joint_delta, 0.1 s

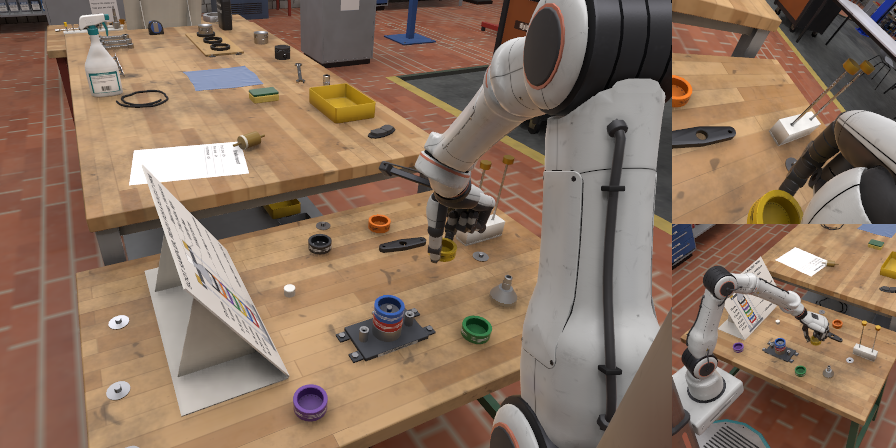R joints 16 18 115 -64 29 76, 614 -223 125, 1 0 -100, 61 -79 1, 33, tips 21 30 177, 21 103 178, 9 64 89, -15 61 79, -31 60 72. Torso joints 505. Base. Camera -100 295 725, 78 -30 -55, -34 -94 3

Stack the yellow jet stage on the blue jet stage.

R474459552497490507485t501512498i501488498m500500500r500500500l501499501 B500500500
